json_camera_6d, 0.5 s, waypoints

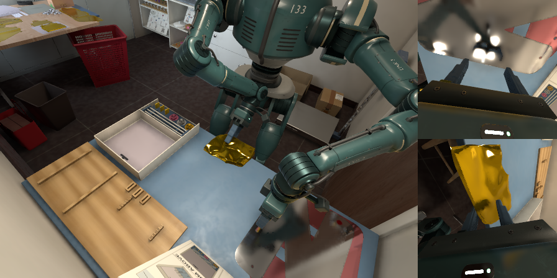R 82 4 782, -48 87 14, -37 -6 -93, 38. L 168 204 569, -7 67 74, -63 54 -55, 80. Base. Camera 1371, 8 -67 -74
{"right": {"position": [0.082, 0.004, 0.782], "rotation": [0.795, 0.492, -0.355, -0.375, -0.062, -0.925], "gripper": 0.038}, "left": {"position": [0.168, 0.204, 0.569], "rotation": [0.770, 0.510, -0.383, -0.634, 0.542, -0.552], "gripper": 0.080}, "base": [0.000, 0.000, 0.000]}

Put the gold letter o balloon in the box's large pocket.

{"right": {"position": [0.082, -0.009, 0.762], "rotation": [0.795, 0.492, -0.353, -0.373, -0.062, -0.926], "gripper": 0.012}, "left": {"position": [0.168, 0.204, 0.569], "rotation": [0.770, 0.510, -0.383, -0.634, 0.542, -0.552], "gripper": 0.080}, "base": [0.000, 0.000, 0.000]}
